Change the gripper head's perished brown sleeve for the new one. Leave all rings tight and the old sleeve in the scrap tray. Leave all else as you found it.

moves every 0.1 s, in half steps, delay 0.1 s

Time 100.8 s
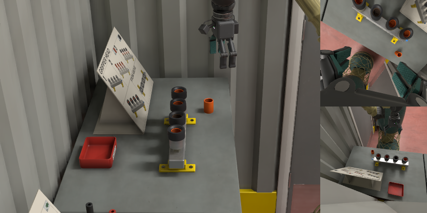C529 R544683657500600500483500599112e604618760

hold
Re513486491
R502500498e532464477
Re545450465
R502498498e550448459
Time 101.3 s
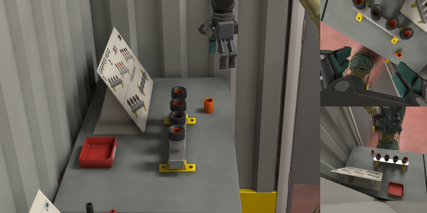C529 R544683656500600500483500599112e609611756

Re550452457
Re550454453
Re549454449
Re549456447
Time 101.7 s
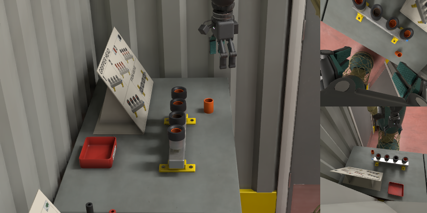C529 R544683657500600500483500599112e620601746

Re549460443
R500500498e548462439
Re546466437
Re546468435
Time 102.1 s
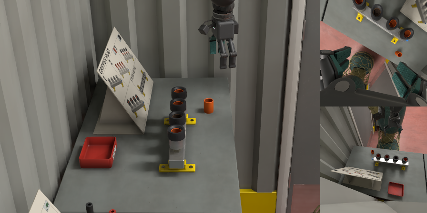C529 R544683657500600500483500599112e631593733

Re546472433
Re542476434
Re528484455
hold
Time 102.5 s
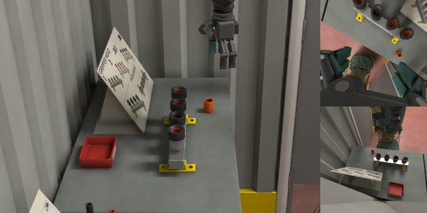C529 R544683656500600500484500599112e639588721

hold
hold
hold
hold
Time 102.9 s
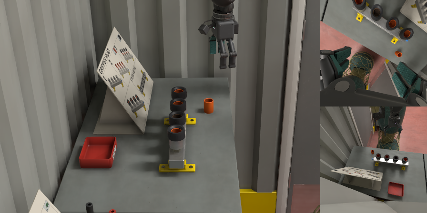C529 R544683657500600500484500599112e639588721

B500500507
B500500523
R500500496 B500500538
B500500546
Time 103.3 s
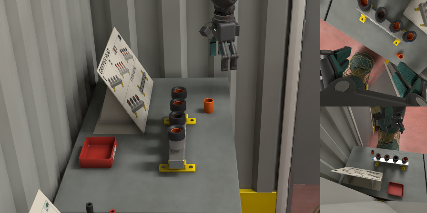C529 R544683647500600500477500597112e635588717

R500500496 B500500542
B500500529
hold
R502498504
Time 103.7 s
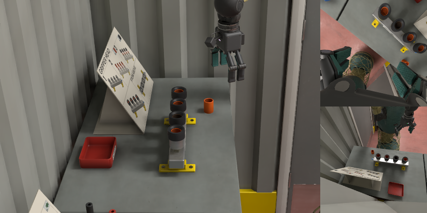C529 R545683632500600501469499595112e629588710

hold
R500500500
hold
hold
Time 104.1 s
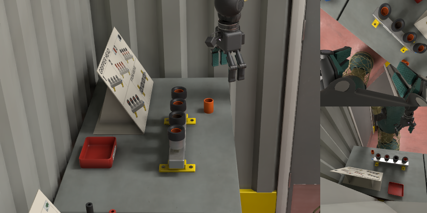C529 R545683633500600500469500595112e629588710

hold
R494504500500510500500
R486508501500526500500
R476516503500548500500
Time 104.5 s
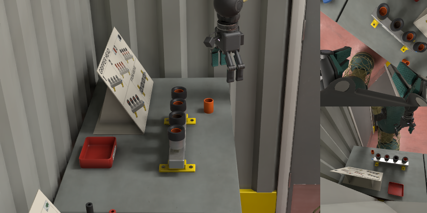C529 R544684633500600500478500598112e630588708

R466522506500568500500
R454528508500588500500
R446532507500600502500e503504402
R444534507500604502500e497510398
